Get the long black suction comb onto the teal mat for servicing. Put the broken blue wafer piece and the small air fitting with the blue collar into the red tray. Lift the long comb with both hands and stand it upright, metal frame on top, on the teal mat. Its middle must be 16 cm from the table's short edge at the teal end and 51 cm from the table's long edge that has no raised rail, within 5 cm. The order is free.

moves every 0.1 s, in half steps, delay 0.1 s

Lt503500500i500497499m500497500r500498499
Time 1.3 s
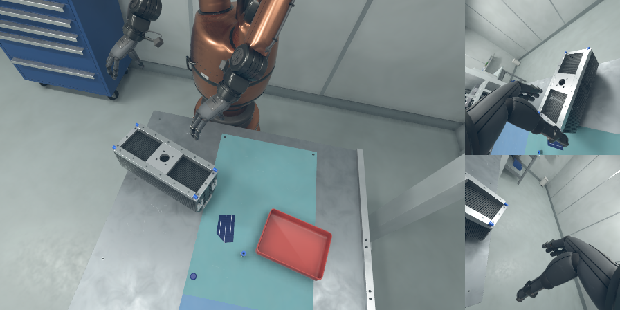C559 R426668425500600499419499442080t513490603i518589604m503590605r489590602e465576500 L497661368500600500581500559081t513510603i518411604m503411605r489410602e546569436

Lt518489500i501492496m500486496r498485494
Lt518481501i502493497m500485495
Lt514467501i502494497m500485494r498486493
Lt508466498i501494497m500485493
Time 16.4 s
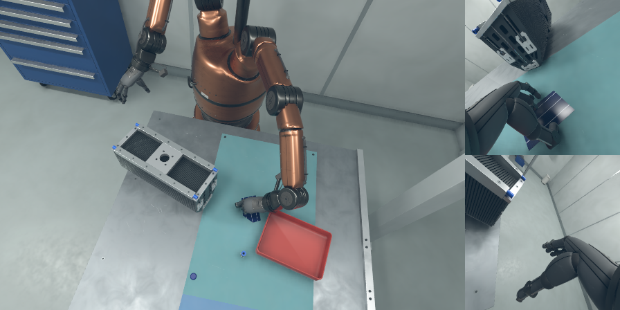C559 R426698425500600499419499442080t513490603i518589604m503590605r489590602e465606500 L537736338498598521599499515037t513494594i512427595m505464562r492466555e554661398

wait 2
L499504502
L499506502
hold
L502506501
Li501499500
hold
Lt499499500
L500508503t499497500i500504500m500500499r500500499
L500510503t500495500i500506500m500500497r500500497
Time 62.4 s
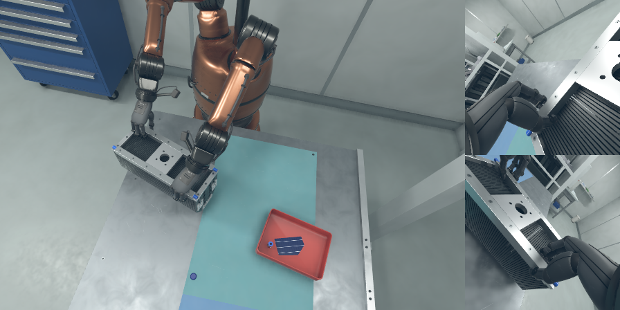C559 R444695384506600497458500409018t513526605i518557606m503556605r489554602e456629483 L480697332495600504558499582015t513479605i518451606m504452605r489454603e527619413

Rt503525489i499484495m500491497r501496499 Lt504462482m500509495r502508497
Rt504534482i499479492m500489495r501494498 Lm500509496r501507497
hold
Ri500480492m501489495
Rm501489496
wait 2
R500500497500518500500 L499506502500484500500
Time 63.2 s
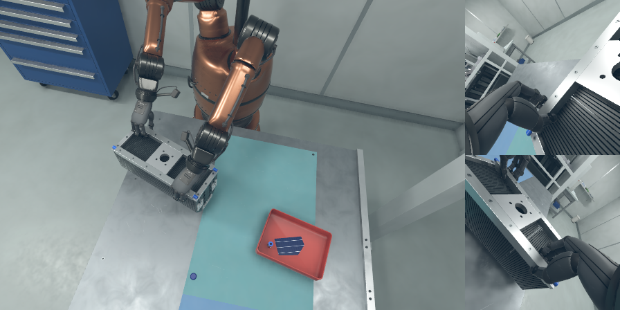C559 R444696384506600497458500409014t514528604i519555605m503554605r490553602e456629483 L481697332494600504558500582014t513478605i519452606m503452605r489454603e527619413

R500500497500534500500 L499506502500468500500
R498500499500538500500 L497506500500460500500
R498500499502540501500 L498506499500458500500
R496500499502542501500t507534482i498484493r500492497 L500506500500458500500t508462482i498518491r502511495
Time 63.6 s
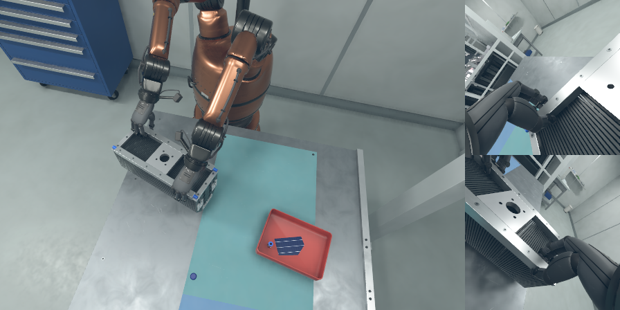C559 R445696384506600496442500419014t511527604i519552605m504554605r490555603e462628481 L480697332494600503542500591014t510479605i519454605m504452605r489451603e521617416

R496498499499542502500 L501506498500460500500
R494498500499542502500t511535482i498487495 L501504498501458498500t513461482i498515492
R494494500502538501500t514536482r500489496 L501500498500460500500
R495488503502526501500 L503494500500472500500t517460482i500512494r501515493
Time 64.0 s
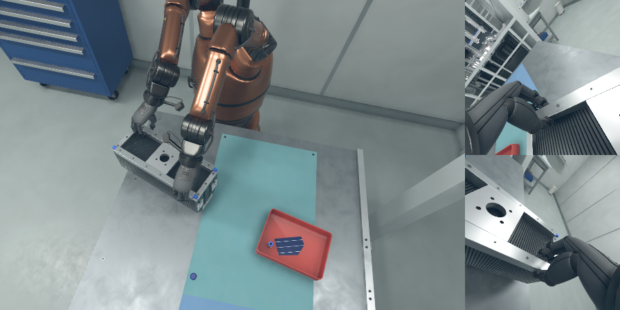C559 R445695383504600494421500439013t505526604i519549604m504555606r490560603e471631477 L480697331494600501515500599013t504480604i517457604m504452605r490447604e508617421

R493482505t518537481i498491496r499488496 L504486501
R495476506 L503480503t521460481i497508496
R495470506t521537480r499488496 L503474503
R495464506 L503468503t522459481i495508496r500516493
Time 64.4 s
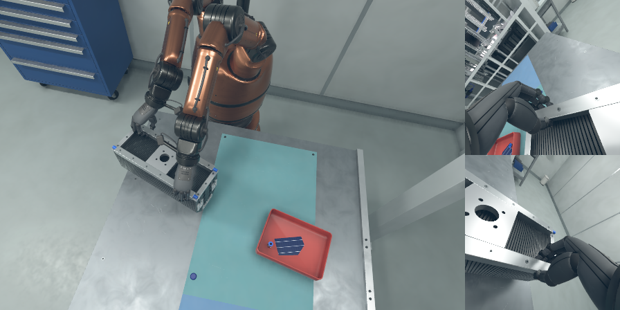C559 R445695383504600495415501447013t503525604i517548604m504555606r491561603e473633475 L480697331494600501504499600012t503480604i521460603m504451605r490445604e504617424

R495458506t513536483i500487494r499493498 L503464503t513461483i496513493r500510496
R495458506 L503462503
hold
hold
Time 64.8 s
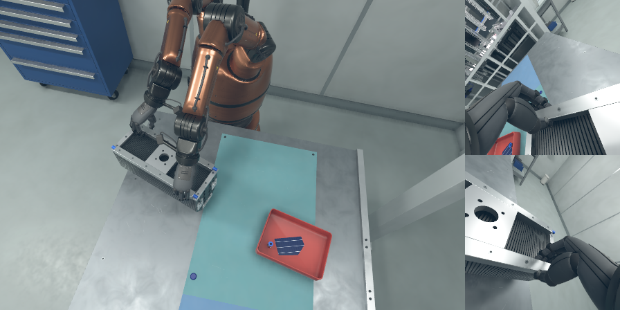C559 R444694383504600495415501447013t502526603i518548604m504555606r491563603e473632476 L480696331493600502504498600013t502480604i518458604m504451606r490445604e504616424

R498454506 L503472500
hold
hold
R502464507m500487494r499493498 L510466501
